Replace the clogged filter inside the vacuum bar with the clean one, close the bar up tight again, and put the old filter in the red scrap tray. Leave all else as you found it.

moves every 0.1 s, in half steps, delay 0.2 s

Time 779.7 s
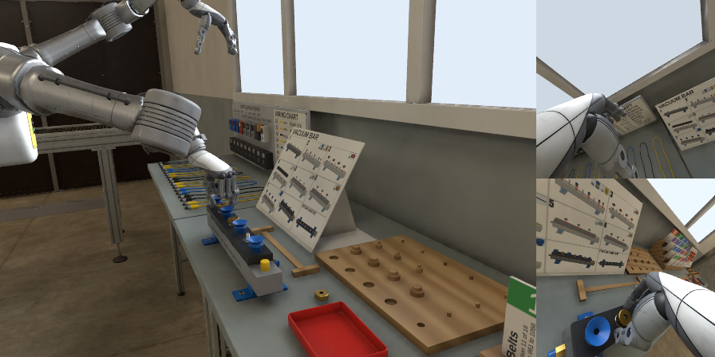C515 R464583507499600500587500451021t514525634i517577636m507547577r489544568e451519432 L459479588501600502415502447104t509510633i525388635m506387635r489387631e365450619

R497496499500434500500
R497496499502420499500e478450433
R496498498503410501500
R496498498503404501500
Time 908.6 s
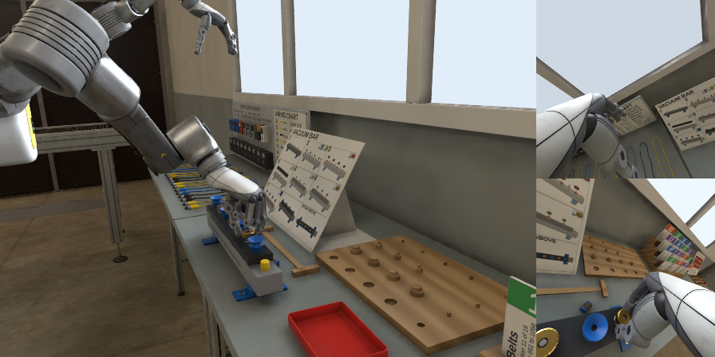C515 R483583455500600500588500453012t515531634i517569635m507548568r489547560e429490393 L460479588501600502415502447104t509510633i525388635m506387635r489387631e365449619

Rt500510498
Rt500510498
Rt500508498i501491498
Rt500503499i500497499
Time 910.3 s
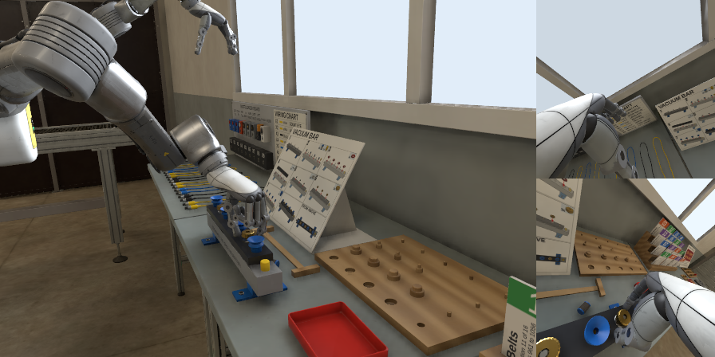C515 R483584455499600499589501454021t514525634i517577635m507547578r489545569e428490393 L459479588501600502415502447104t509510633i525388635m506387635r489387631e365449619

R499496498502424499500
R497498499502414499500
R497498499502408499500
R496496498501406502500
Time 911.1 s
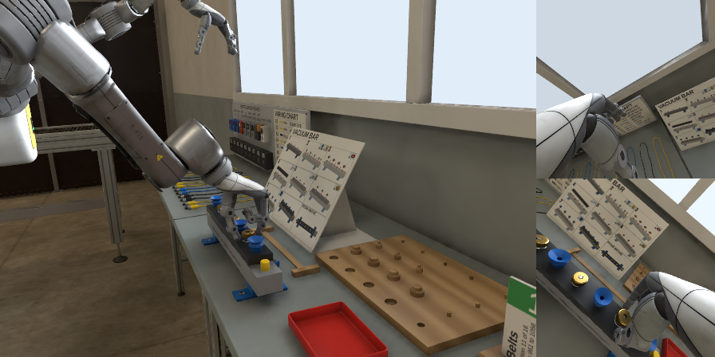C515 R483584455500600498583501556021t514525634i517577635m507547580r489543571e418477387 L459479588501600502415502447104t509510633i525388635m506387635r489387631e365449619

R500496500502464499500
R497498499499474498500
R496498501499476498500
R496498501497476499500
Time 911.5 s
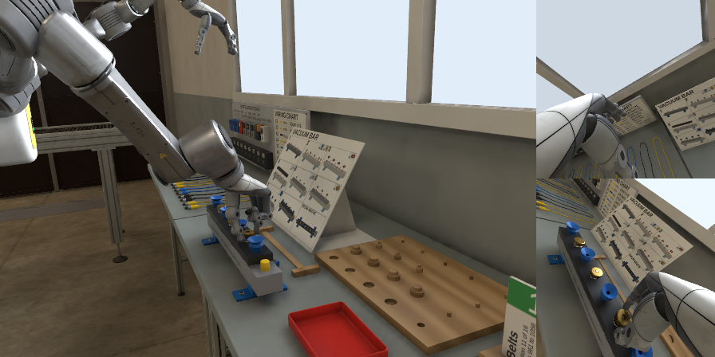C515 R484583455500600500561500579021t514525634i517577635m507547580r489543571e419475389 L459479588501600502415502447104t509510633i525388635m506387635r489387631e365449619

R496498501498474501500
R494500502498468501500
R492498506500468500500
R493496505
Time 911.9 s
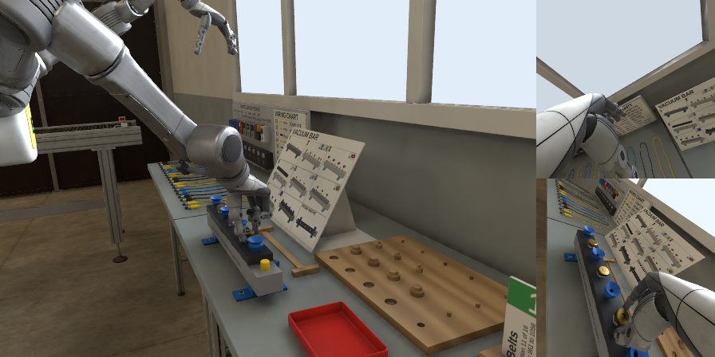C515 R484584454500600499546500589021t514525634i517577635m507547580r489543571e422474391 L459479588501600502415502447104t509510633i525388635m506387635r489387631e365449619

R497496502499492503500
hold
R496498501
hold
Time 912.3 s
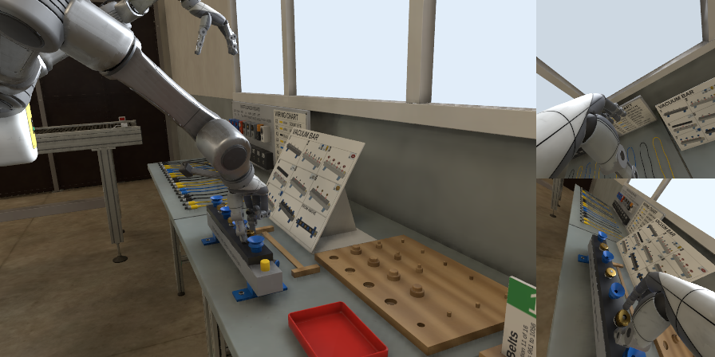C515 R483583455500600500535500594021t514525634i517577635m507547580r489543571e423474392 L459479588501600502415502447104t509510633i525388635m506387635r489387631e365449619

Rt500502500i499498500
Rt501504500i500495500
Ri500495500
Rt500503500i500494500
Rt501503500i500495500
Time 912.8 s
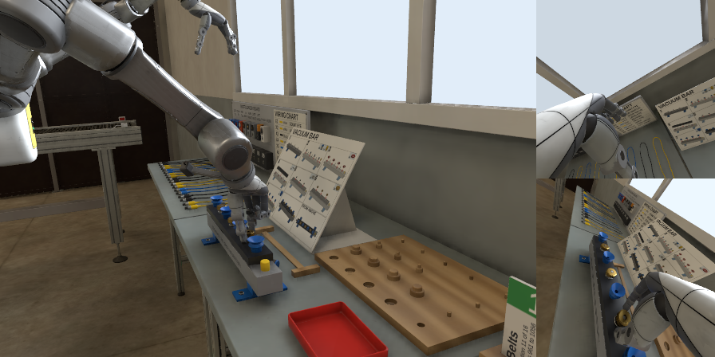C515 R483584455500600499535501594017t515528634i516574636m507547580r489543571e423474392 L459479588501600502415502447104t509510633i525388635m506387635r489387631e365449619

Ri500494500
R497498499499506498500t499500500i500497499
R499498498499518498500t500504499i501493498m500500499r500500499
R499498498499528498500t501509498i502490497m500500496r500500497
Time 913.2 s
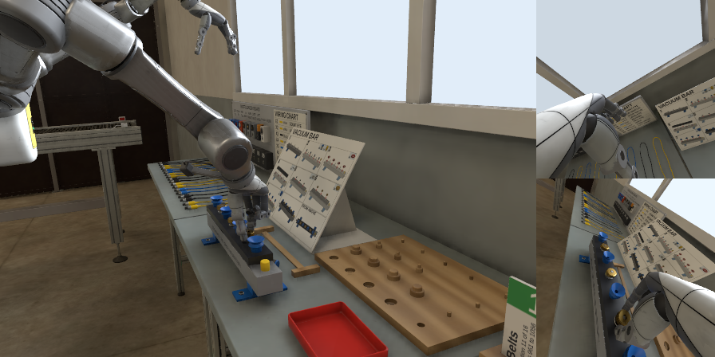C515 R483583455500600499535501594013t515529634i516571636m507547580r489543571e423474392 L459479588501600502415502447104t509510633i525388635m506387635r489387631e365449619

R497498499500530500500t501511497i502488496
R497496499502526499500t500509498m500500497r500500497
R497496499502524499500t500510498i501488497m500500497r500500497
R497496502502524499500t500510498m500500497r500500497
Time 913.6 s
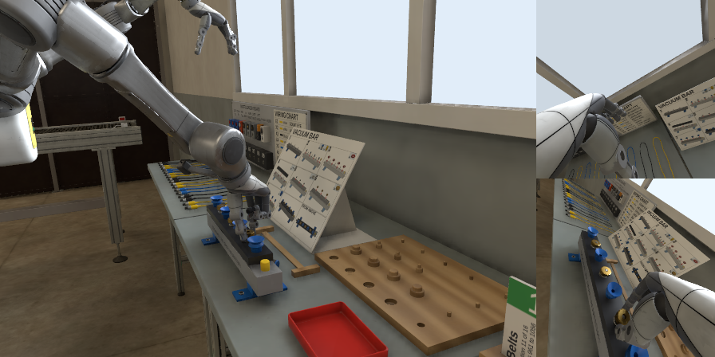C515 R483584455499600499551502586011t515531634i517569635m507547576r489543569e421474390 L459479588501600502415502447104t509510633i525388635m506387635r489387631e365449619

R494496502502524499500t501510497m500500497r500500497
R494498502502530499500t501511497i501489497m500500497r500501497
R496498501502542499500
R496498501502554499500t501510498m500500497r500501497
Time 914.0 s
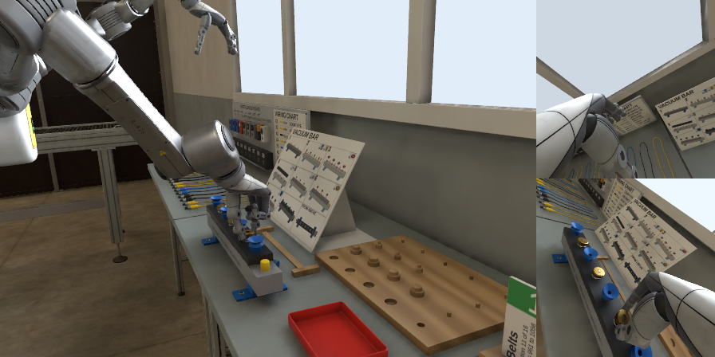C515 R483583455499600499565501576012t515531634i517569636m507547573r489544565e419476388 L459479588501600502415502447104t509510633i525388635m506387635r489387631e365449619

R496498501502566499500t501510498m500500497
R497498502499580498500t501510498r500501498
R497498502499590498500t501510498m500501498
R495498503500594500500t501511497r500501499e534538518
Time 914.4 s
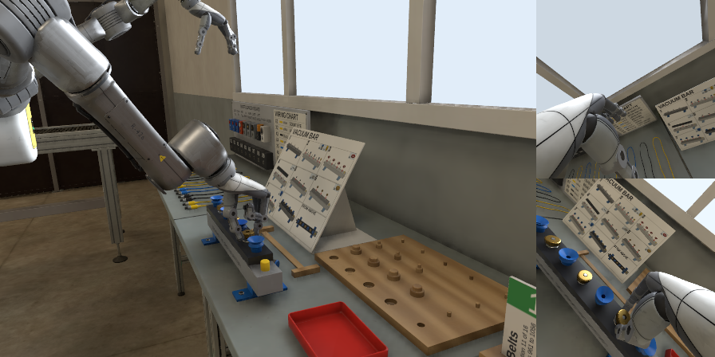C515 R483584455499600500590501544012t515531634i516569636m507548569r489545562e419479387 L459479588501600502415502447104t509510633i525388635m506387635r489387631e365449619

R495498503500590500500t501511497r500501499
R495498503497582499500t501510497
R495498503497568499500t501511497
R495498503497554499500t501511497
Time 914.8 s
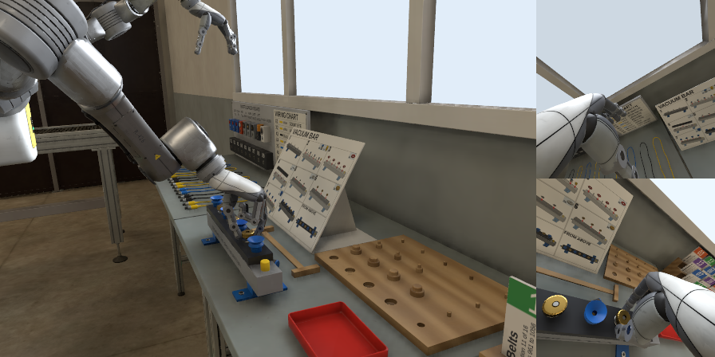C515 R483584455499600501598501482012t515531634i516569635m507549568r489546560e425486391 L459479588501600502415502447104t509510633i525388635m506387635r489387631e365449619

R495498503498536501500t501510498
R495498503498518501500t501510498
Rt500510498
Rt500510498
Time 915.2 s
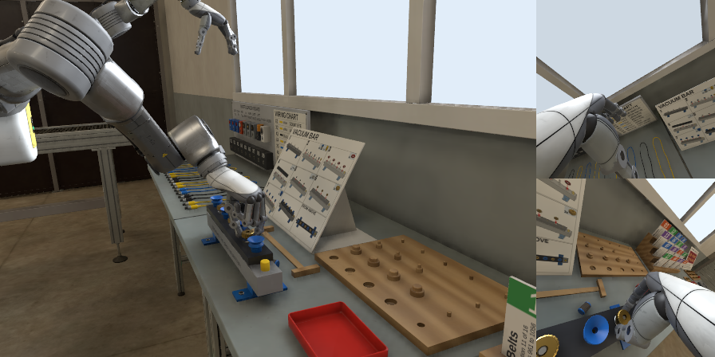C515 R483584455500600501587501450012t515531634i516569636m507549568r489546560e429491394 L459479588501600502415502447104t509510633i525388635m506387635r489387631e365449619

Rt500510498
Rt500506498i501493498
Rt500501500i500499500
Rt500499500i500501500
hold
Rt500499500
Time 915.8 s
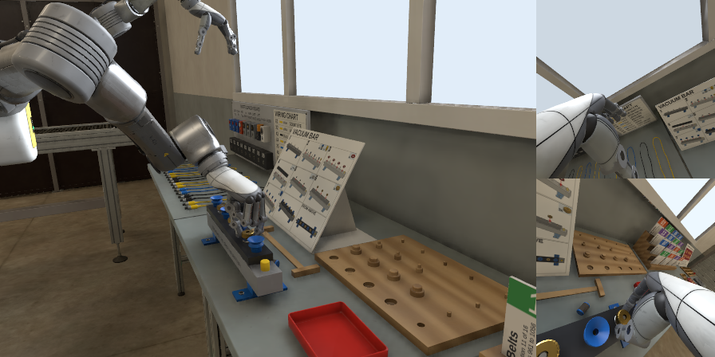C515 R483584455500600500586500449013t515530634i516571636m507549568r489546560e429491394 L459479588501600502415502447104t509510633i525388635m506387635r489387631e365449619

Rt500498500i500500499
Rt499496500i500503500
Rt499495500i500506500m500499505r500498504
Rm500498508r500499506
Ri500502500m500498508r500499507
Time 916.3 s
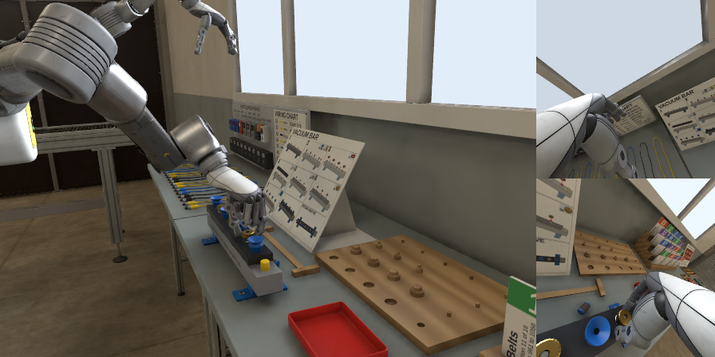C515 R483584455499600500586501449019t515526634i516575636m507548569r489546561e429491394 L459479588501600502415502447104t509510633i525388635m506387635r489387631e365449619

Rm499500506r500499506
Rm499501504r500499505
R497498499500496500500m500500502r500499503
R497498499500482500500m500500502
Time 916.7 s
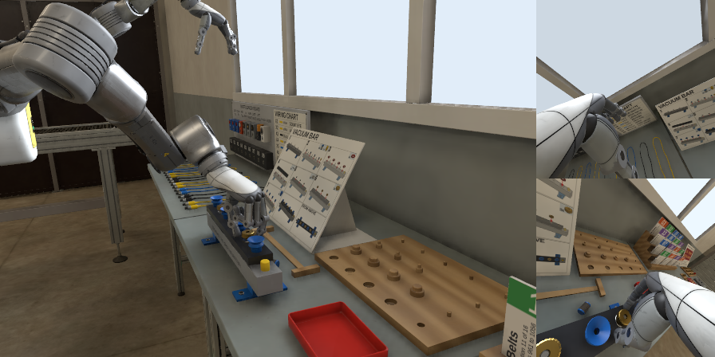C515 R483584455499600500586501449021t514524634i516577636m507547578r489544569e429491394 L459479588501600502415502447104t509510633i525388635m506387635r489387631e365449619

R497496499500466500500r500500501
R497496499500448500500
R496498498500432500500
R498498497502420499500
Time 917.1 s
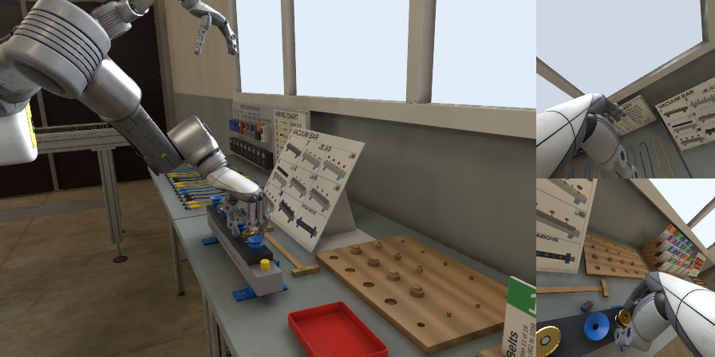C515 R483584455499600499595501469021t514524634i516577636m507547579r489544571e426488391 L459479588501600502415502447104t509510633i525388635m506387635r489387631e365449619

R498498497502410499500
R497496499502406499500
R496496498502408499500
R496496498503420501500
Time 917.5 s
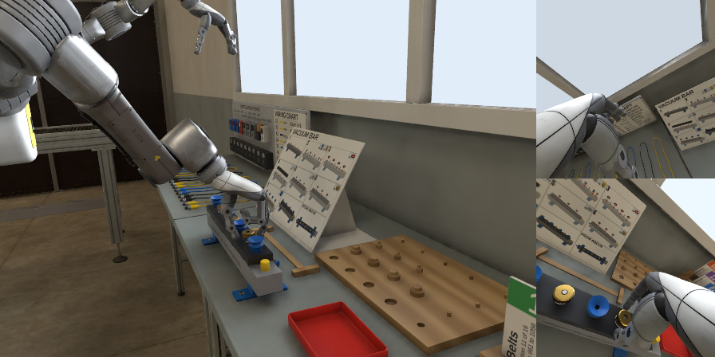C515 R483584455500600498596501529021t514524634i516577636m507547579r489544571e420480387 L459479588501600502415502447104t509510633i525388635m506387635r489387631e365449619

R496498498501432502500
R499496498501444502500
R500496500502458499500
R500496500502470499500
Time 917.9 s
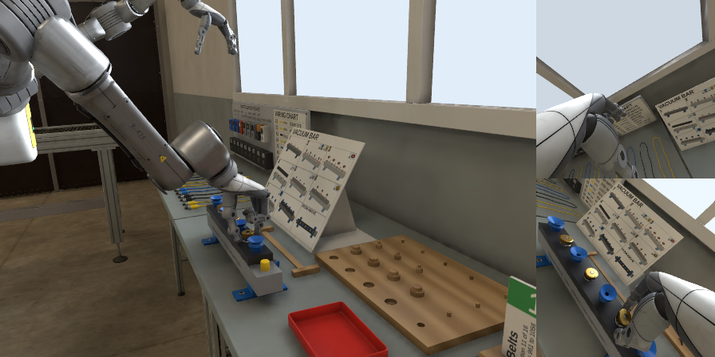C515 R483584455499600498570501572021t514524634i516577636m507547579r489544571e419477387 L459479588501600502415502447104t509510633i525388635m506387635r489387631e365449619

R499498498500476500500
R496498501499476498500
R493500500497476499500
R493500500496472501500
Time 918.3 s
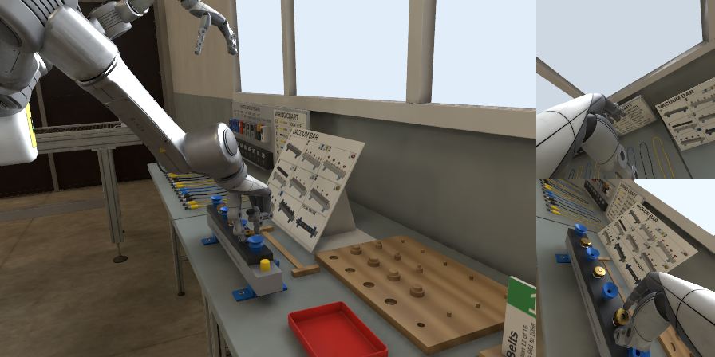C515 R484583454501600500554500584021t514524634i516577636m507547579r489544571e420474390 L459479588501600502415502447104t509510633i525388635m506387635r489387631e365449619

R493496505498468501500
R493496507501472502500
R495496506
hold
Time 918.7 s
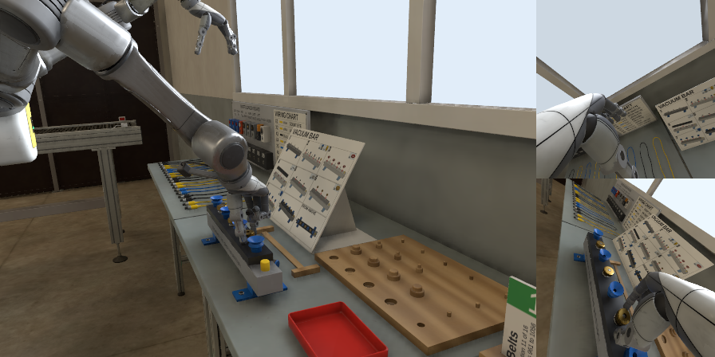C515 R483584455501600500537500593021t514524634i516577636m507547579r489544571e423474392 L459479588501600502415502447104t509510633i525388635m506387635r489387631e365449619

R497496499498500501500
hold
Ri500499500
Rt501504500i500495500
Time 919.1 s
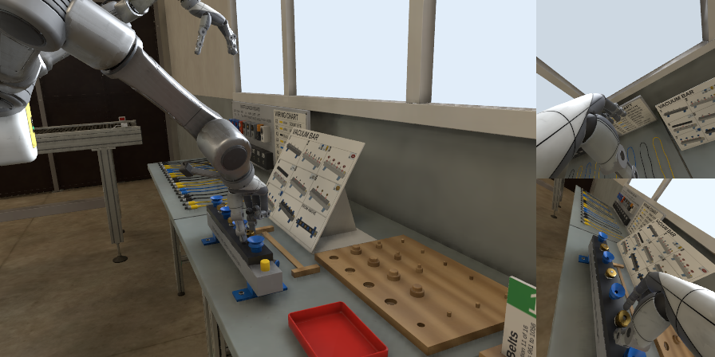C515 R483583455500600500535500594021t514524634i516577636m507547579r489544571e423474392 L459479588501600502415502447104t509510633i525388635m506387635r489387631e365449619

Rt501505500i500494500
Ri500494500
Rt500504500i500494500
Rt501504500i501494500
Rt500501500i500497499
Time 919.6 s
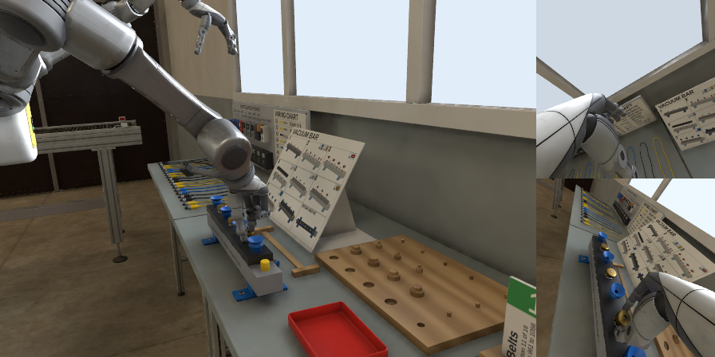C515 R483583455500600499535500594014t515529634i516572636m507547580r489544571e423474392 L459479588501600502415502447104t509510633i525388635m506387635r489387631e365449619

Rt500505499i501493498r500500499
Rt500509498i501489497m500500497r500500497
Rt501511497i502488497
Rt501511497m500500496r500500497
R497498499500508500500t501512497i502487496m500500497r500500497
